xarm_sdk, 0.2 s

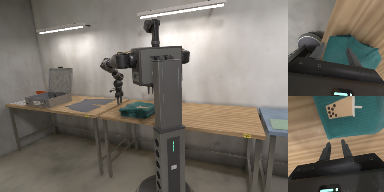R 562 -167 220, 3 3 -100, 75 66 5, 33. L 603 178 150, 1 0 -100, 81 -58 1, 69. Base. Camera -1243 640 646, 90 -36 -23, -39 -92 -6
right.set_servo_cartesian([561.6, -167.2, 219.8, 177.3, -0.1, 131.1])
right.set_gripper_position(256)
left.set_servo_cartesian([603.1, 177.8, 150.0, 179.5, -0.1, 54.5])
left.set_gripper_position(532)
base.move(0.0, 0.0, 0.0)

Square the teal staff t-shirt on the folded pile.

right.set_servo_cartesian([561.6, -167.4, 219.7, 177.3, -0.1, 131.1])
left.set_servo_cartesian([616.1, 191.8, 140.8, 179.8, -0.5, 48.0])
left.set_gripper_position(544)
